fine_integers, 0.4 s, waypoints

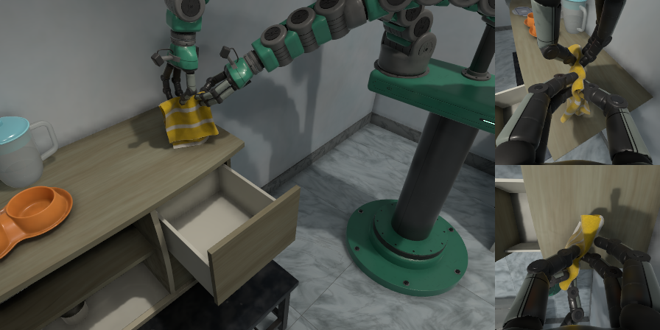R 809 -475 949, 16 -5 -99, 1 -100 6, 7, tips 0 -4 143, 12 32 146, -12 9 148. L 757 -453 944, 75 -46 -48, -51 -86 3, 0, tips 0 8 146, 12 -7 147, -12 -7 147. Camera 1279 232 1407, -55 -54 -64, -70 72 -2
80886,-47542,94916,30767,227,2510,740,0,-404,14334,1152,3236,14648,-1151,856,14789,75731,-45335,94374,23891,-6296,14066,0,0,776,14631,1152,-663,14722,-1151,-715,14737

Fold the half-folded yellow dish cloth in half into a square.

80703,-47713,93894,30540,3207,2173,0,0,334,13970,1152,3249,14645,-1151,-511,14254,75185,-46669,93219,25072,-4077,14792,0,0,-1171,13616,1152,855,14013,-1152,812,14020
